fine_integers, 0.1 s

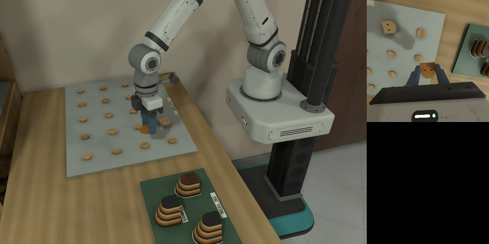R 534 194 118, 1 0 -100, -29 96 0, 38. Base. Camera 630 1005 709, -20 -79 -58, -97 25 0
53408,19441,11754,-4623,31000,-50,3845,0,0,0

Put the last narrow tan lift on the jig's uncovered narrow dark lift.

50639,25469,11791,-2728,31294,70,2846,0,4,0
